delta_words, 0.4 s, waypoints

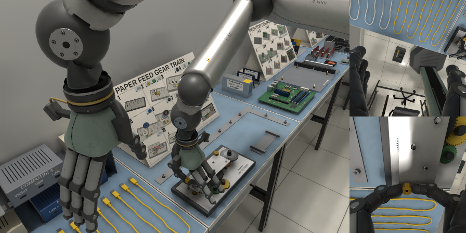R 11 571 516, 0 100 0, 81 0 -59, 11, tips 0 -17 129, 23 95 135, 0 12 130, -23 94 136. L -115 306 286, 0 100 0, 49 0 87, 126, tips 0 76 145, 23 -74 147, 0 -74 147, -23 -74 147. Base. Camera 1426, -3 55 84, 100 5 0

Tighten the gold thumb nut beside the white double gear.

R left 1 near 1 cw 20 close 11t500503499i500493504m500497498r500493504
